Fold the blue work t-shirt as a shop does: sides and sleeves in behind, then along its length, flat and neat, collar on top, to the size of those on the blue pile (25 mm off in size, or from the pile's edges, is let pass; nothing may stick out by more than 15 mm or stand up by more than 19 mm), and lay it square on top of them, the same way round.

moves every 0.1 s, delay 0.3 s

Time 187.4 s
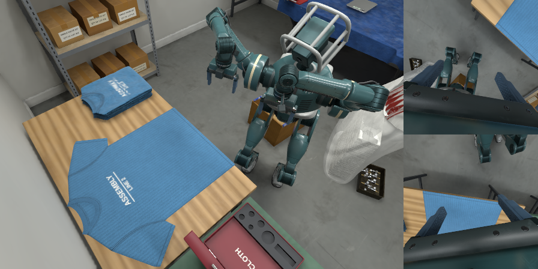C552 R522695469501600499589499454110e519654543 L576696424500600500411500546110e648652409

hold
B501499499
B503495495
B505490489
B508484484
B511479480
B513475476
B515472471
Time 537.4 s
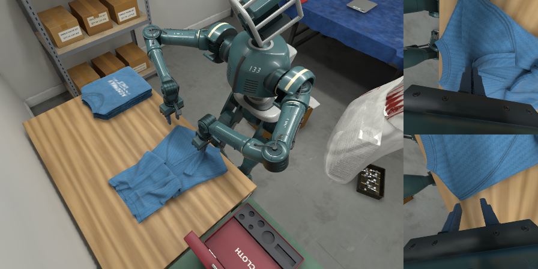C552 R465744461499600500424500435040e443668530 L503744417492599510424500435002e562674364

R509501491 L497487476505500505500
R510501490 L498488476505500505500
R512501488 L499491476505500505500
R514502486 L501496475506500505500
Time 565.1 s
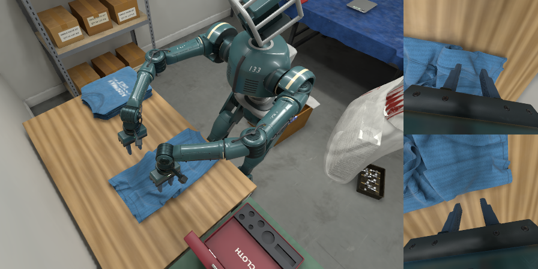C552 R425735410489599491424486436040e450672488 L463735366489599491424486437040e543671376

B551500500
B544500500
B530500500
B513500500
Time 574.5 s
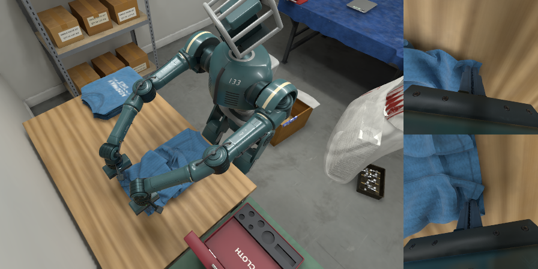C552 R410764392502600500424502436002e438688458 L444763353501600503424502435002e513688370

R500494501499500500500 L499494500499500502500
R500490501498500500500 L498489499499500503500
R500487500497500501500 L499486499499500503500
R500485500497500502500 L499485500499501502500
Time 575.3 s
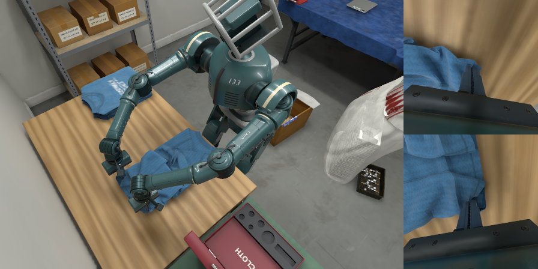C552 R410758393500600496424497436002e434685464 L443757353496600501423497436002e517684364

hold
R500500500
hold
hold
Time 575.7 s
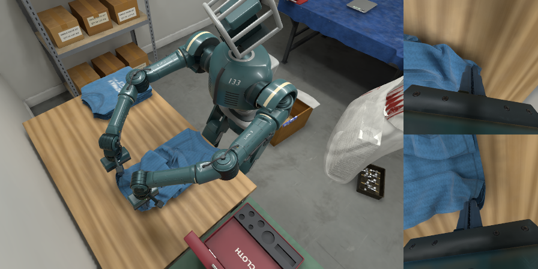C552 R409753392498600494424494436002e431682466 L443752353493600498424493436002e519681360

hold
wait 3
R493495496497500503500 L496494494497500503500
R486491492495500506500 L492490489496500505500
R487497493 L492497489497500504500
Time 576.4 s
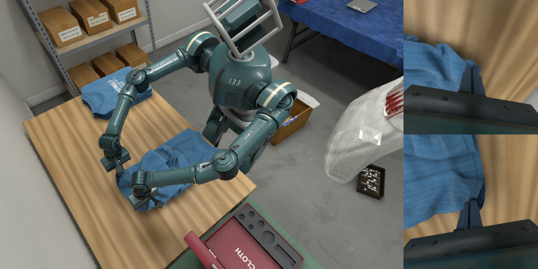C552 R409753392498600494424494436002e431681466 L443752353493600499424494436002e519681360

R492507495498500502500 L494508492498500502500
R494512495 L495513494
R495512496499500501500 L496512495
R497512498 L498512498
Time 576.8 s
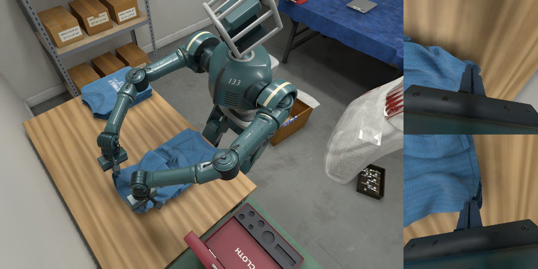C552 R405751390493599489424488436002e431681466 L440749349488599495424488436002e519680360

R499513500500500500500 L500513500
R501514501501500499500 L501514501500500500500
R502513501 L502513501501500499500
R502510501501500499500 L501511502501500498500
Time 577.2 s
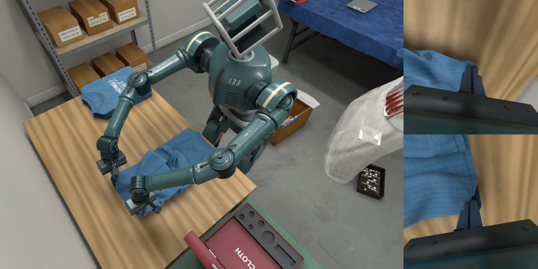C552 R403756389491599488424486436002e433683464 L439755347488599494424487436002e517683363

R502508501501500499514 L501507502501500498514
R502504500501500499500 L501504502
hold
hold
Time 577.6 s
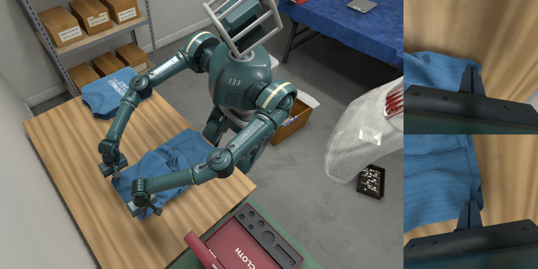C552 R404761389493599489424488436002e435686462 L439760348489599495424488436002e516686365

R499500500
hold
R500500500500500500514 L500500500500500500514
R501499500 L500499500
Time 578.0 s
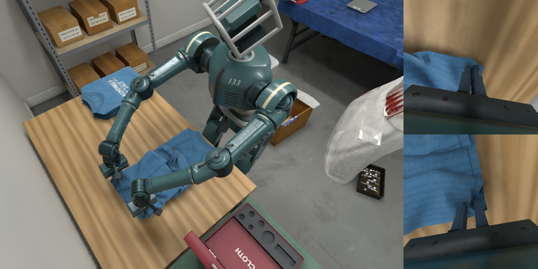C552 R404762389494599490424489436016e436687461 L439761348490599495424489436009e515686366

R501498501500500500523 L500498501500500500517
R501494501501500499500 L501494502501500499500
R503490502502500498517 L502490503502500498515
R506488502503500497500 L503488505503500497500
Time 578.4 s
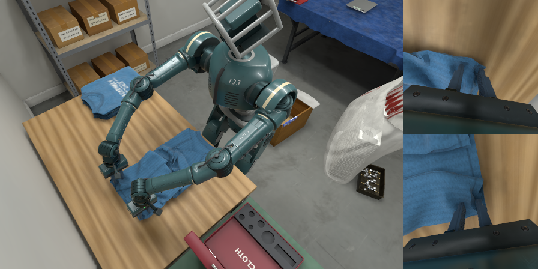C552 R404762389494599490424489436028e435687462 L439761348490599495424489436030e515686366

R506490503503500496500 L504489506503500496500
R505494502502500497500 L502493504502500497500
L501498501501500499500
R500500500
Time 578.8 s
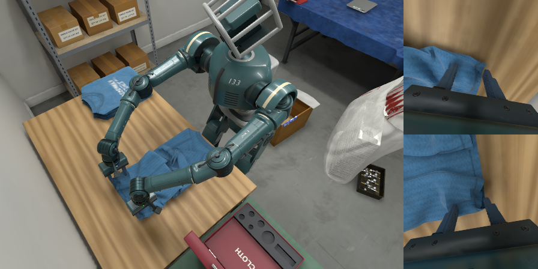C552 R405758390496600493424493436054e435685462 L440758350493600498424493436054e515685365

hold
hold
hold
R499505499501500499500 L499505500501500499500e498506504
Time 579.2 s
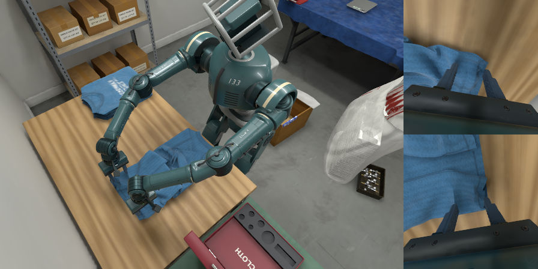C552 R407757390499600495424496436054e435684461 L441756351495600500424496436054e515684366

R499510499 L498511500
R499512498501500499500 L498513499501500499500
R499510499501500499500 L498511499501500499500
R500507500 L499507500
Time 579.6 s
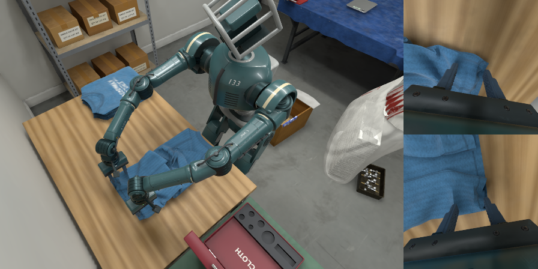C552 R406758390500600495423497436054e436685460 L441757350496600501424497436054e514685366

hold
hold
hold
hold
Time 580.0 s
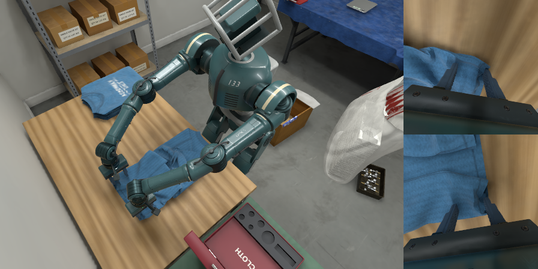C552 R406762390501600496423498436054e439688457 L440761350497600502423499436054e511688372

hold
R500501500 L500502500
R500503500 L500503500
R500504499 L500504501
R500504499 L500504500
R500504500 L501504500
R500504500 L500504500
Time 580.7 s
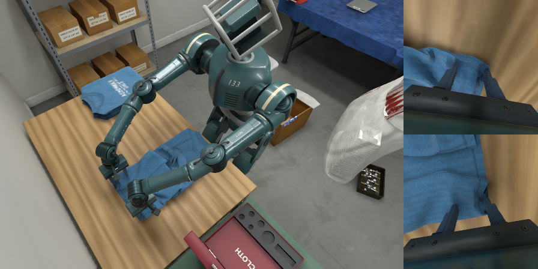C552 R406762390501600496423498436054e439688457 L440762350497600502423499436054e511688372

R500504500 L500504500
R500504500 L501504500
hold
R500504500
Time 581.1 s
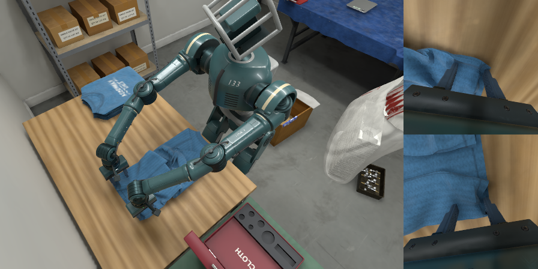C552 R406764390501600496423498436054e440689456 L440763350497600502424498436054e510689373

L500505500
hold
hold
R500504500500500499496 L501505500500500500496
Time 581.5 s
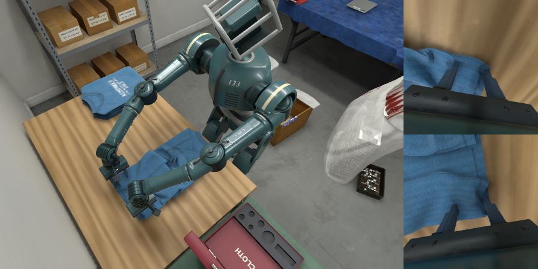C552 R406764390501600496423498436054e440689456 L440763350497600502424498436054e510689373

hold
L500504499
hold
R500505500500500500495 L500504499500500500496
